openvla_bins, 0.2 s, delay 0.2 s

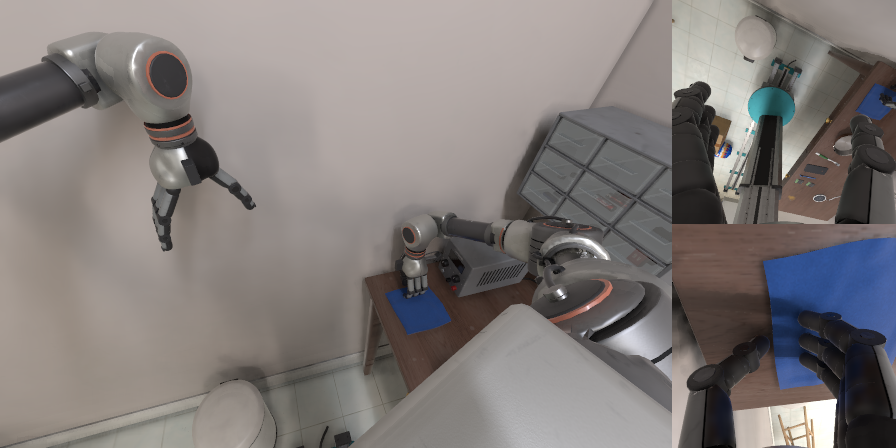R 237 205 931, 3 80 60, 30 56 -77, 27, tips 0 -23 145, 23 22 147, 0 22 147, -23 22 146. L -225 -12 500, 0 73 68, 83 -38 41, 126, tips 0 76 145, 23 -74 147, 0 -74 147, -23 -74 147. Base. Head -34 43. Camera 1067, 0 -73 -68

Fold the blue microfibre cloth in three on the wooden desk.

128 129 129 128 128 128 58 128 128 128 128 128 128 128 128 128 128 128 128 128 128 128 128 128 128 255 128 128 128 128 128 128 128 128 128 128 128 128 128 128 128 128 128
